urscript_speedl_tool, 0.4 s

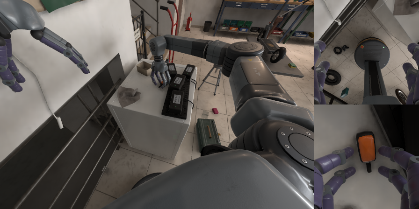R 29 544 652, 10 99 -10, 72 -14 -68, 46, tips 22 -33 176, 22 32 176, -22 33 176, -22 -33 176. L -317 205 292, 0 100 0, 88 0 47, 151, tips 22 88 176, 22 -88 176, -22 -88 176, -22 88 176. Head -28 50. Camera 1421, 0 77 64, 100 0 0

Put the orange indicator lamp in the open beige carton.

speedl(in_tool([0.000, 0.000, 0.000, 0.00, 0.00, 0.00]), a=5) # right
rq_move(206) # right
set_thumb([0.000, 0.017, 0.000]) # right
set_index([0.000, -0.019, 0.000]) # right
set_middle([0.000, -0.015, 0.000]) # right
set_ring([0.000, 0.016, 0.000]) # right
speedl(in_tool([0.000, 0.000, 0.000, 0.00, 0.00, 0.00]), a=5) # left
rq_move(0) # left
set_thumb([0.000, 0.000, 0.000]) # left
set_index([0.000, 0.000, 0.000]) # left
set_middle([0.000, 0.000, 0.000]) # left
set_ring([0.000, 0.000, 0.000]) # left
set_head([0.00, 0.00])
